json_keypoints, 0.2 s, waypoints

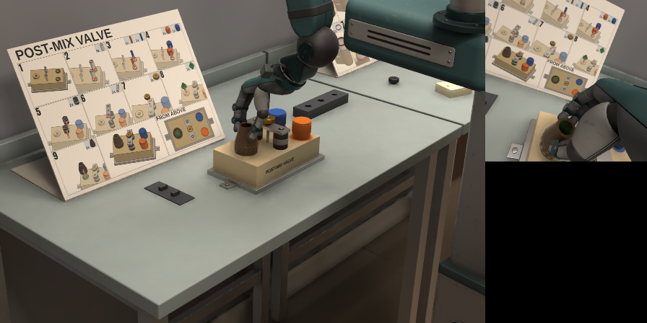R 448 94 104, 8 30 -95, 98 -21 1, 29, tips 14 25 124, 21 68 125, 4 70 125. Base. Camera -622 1070 731, 67 -60 -43, -67 -75 1
{"arm": {"points": [438.5, 58.6, 218.4, 423.5, 99.6, 104.0, 471.7, 89.0, 104.5], "thumb": [14.0, 24.7, 123.9], "index": [21.3, 68.0, 124.9], "middle": [3.5, 70.0, 124.6]}, "base": [0.0, 0.0, 0.000]}

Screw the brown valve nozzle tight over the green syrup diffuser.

{"arm": {"points": [415.0, 33.8, 203.2, 423.6, 104.0, 103.1, 467.8, 81.0, 103.1], "thumb": [15.0, 22.7, 123.9], "index": [21.3, 70.0, 124.9], "middle": [3.5, 71.0, 124.6]}}
